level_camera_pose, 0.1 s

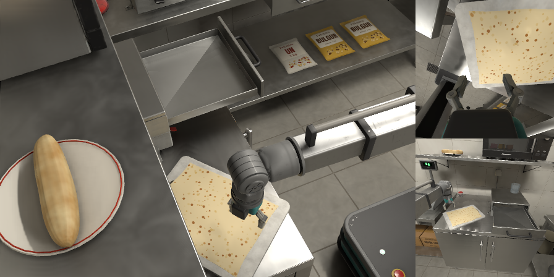R 18 938 494, -1 100 1, -84 -2 54, 62. Camera 1055, -6 79 61, 100 8 0
R504734374499600501416498554062

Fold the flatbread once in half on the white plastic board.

R504741374
